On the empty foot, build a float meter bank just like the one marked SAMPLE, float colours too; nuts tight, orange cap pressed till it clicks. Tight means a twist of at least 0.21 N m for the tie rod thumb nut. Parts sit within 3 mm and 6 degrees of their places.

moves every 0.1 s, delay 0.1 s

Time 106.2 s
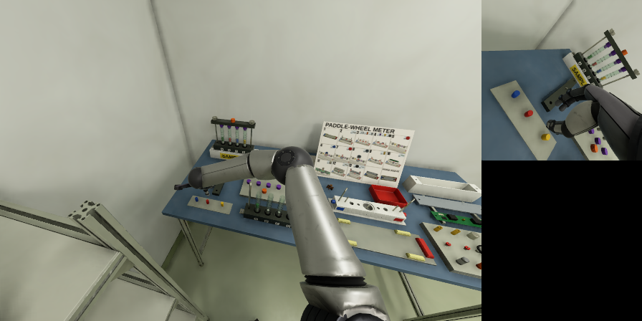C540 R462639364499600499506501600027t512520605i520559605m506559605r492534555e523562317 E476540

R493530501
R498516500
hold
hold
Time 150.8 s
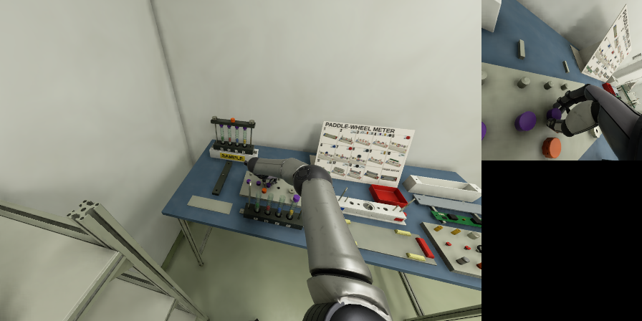C540 R534653388500600501590499544017t513522604i520552605m506552606r491534554e543572318 E476540

Rt500506499r500500498
R499499499i500497499m499495498r500500498
Rr500500498
Rt500507498r500501498
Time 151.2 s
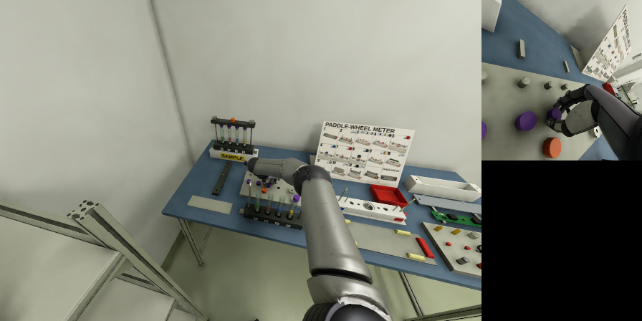C540 R534653388500600501590499544017t513522605i520552605m505552606r491534551e543572318 E476540

Rr500501498
hold
Rm500495498r500501499
Rr500501499
R499493498500499500500
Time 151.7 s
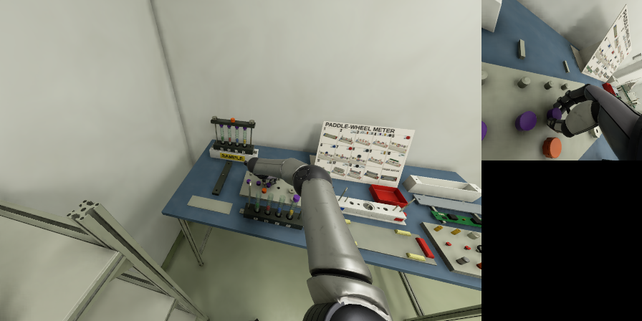C540 R534653388500600501590499544016t513523604i520552605m505552606r491535549e543572318 E476540

R499482497500498500500t500508498m500494497e511491498
R500469492500494500500i499497499r500500499
R501458483500488500500
R503453473500483500500
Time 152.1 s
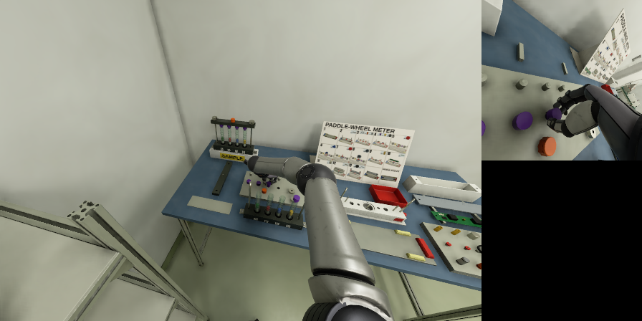C540 R534647387500600501588499547016t513522604i520552605m505551605r491536548e549567317 E476540

R504451465500480500500t500509498
R504451460500478501500e557474469
R503451457500477500500
R503452455499477500500
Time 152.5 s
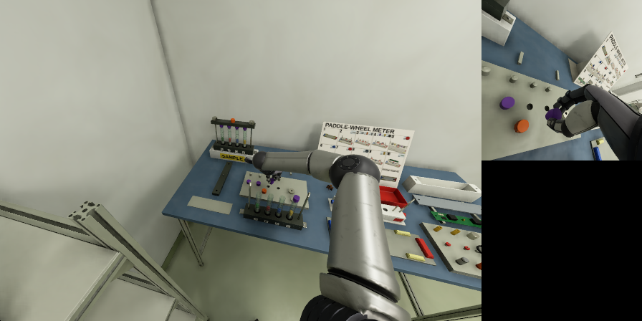C540 R536631377500600502575499566016t513522604i520552605m505551605r491536548e567557307 E476540

R503453454499477500500
R504457453499478500500
R504461452499478500500
R505470452500480500500
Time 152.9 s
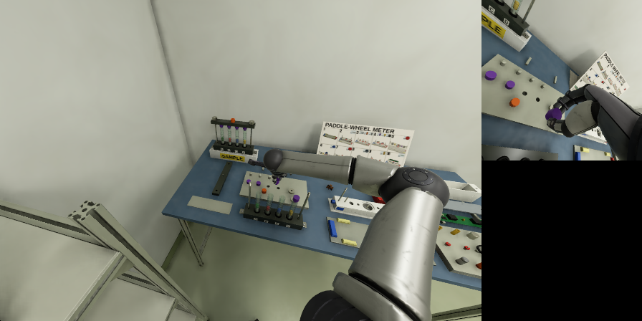C540 R537618364499600501558499582016t513522604i520552605m505551605r491536548e581557297 E476540

R504482454500482500500
R503496461499485499500
R501507472499489499500
R500510484499493499500
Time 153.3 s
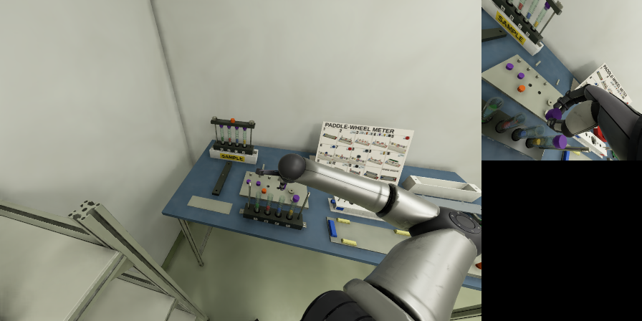C540 R539611347499600501537499593016t513522604i520552605m505551605r491536548e593575283 E476540

R500507492
R500503497
hold
hold
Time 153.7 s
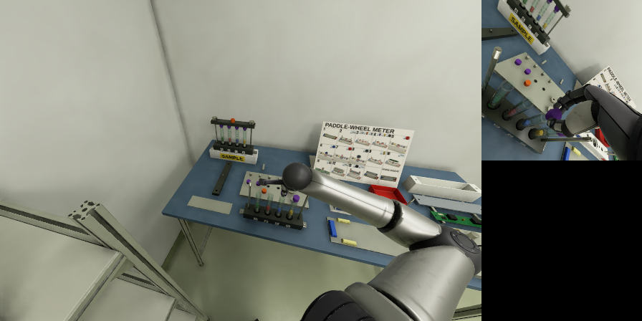C540 R539613344499600501533499595016t513522604i520552605m505551605r491536548e594579281 E476540

hold
hold
R499500500
hold
Rt499509498r500501499
R499500500
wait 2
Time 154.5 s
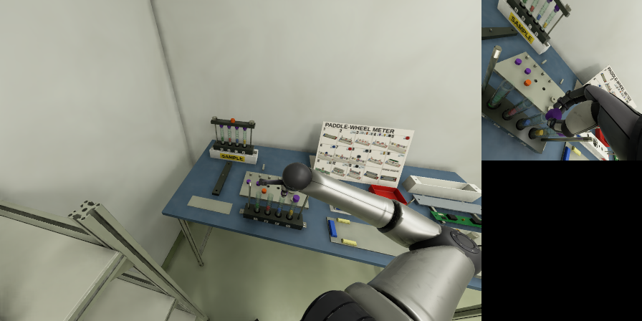C540 R539613345499600501533500595016t513522604i520552605m505551605r491536547e594579282 E476540

R499500500
R499501501500499500500
R498502501
R499504500
R499505500
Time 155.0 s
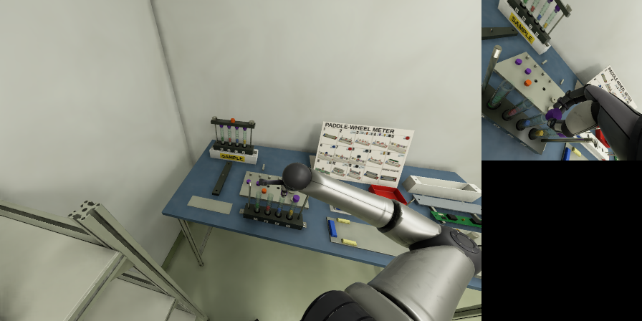C540 R539614345499600501532500595016t512522604i520552605m505551605r491537547e594579282 E476540

R499506499
R499506499
R499506499
R499506499
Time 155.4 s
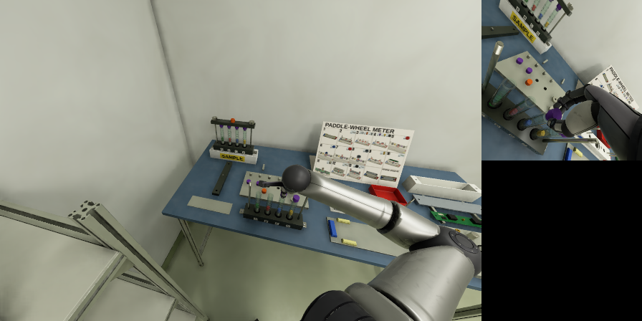C540 R539616345499600501532500595016t512522604i520552605m505551605r491537547e594579281 E476540

R499505500
R499504500
hold
hold
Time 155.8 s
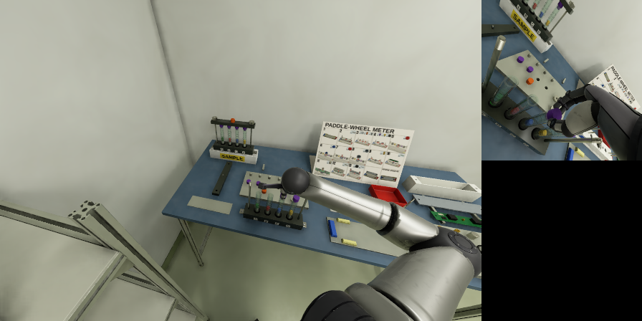C540 R539618345499600501532500595016t512522604i520552605m505551605r491537547e594580281 E476540

hold
R499500499500501500500t500506499i500498500m500495498
Rt500502500i500499500m500498500
Rt500499500i500501500m500501500
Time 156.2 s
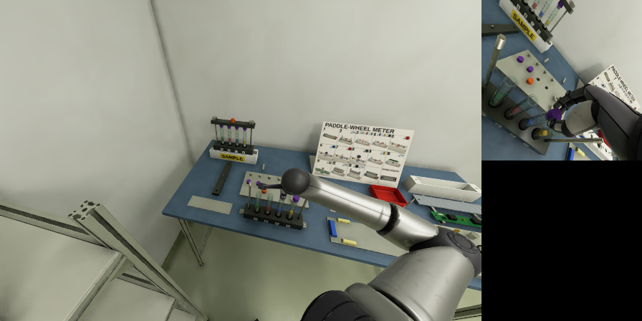C540 R539618345499600501533500595017t512522604i520552605m505551606r491537547e594580281 E476540

Rt500498500i500502500m500502500
R499499500t500497500i500504500m500504500
Rt500496500i500505500m500504500
Rt500496500i500508500m500509500r500499504
Rt500498500r500497505
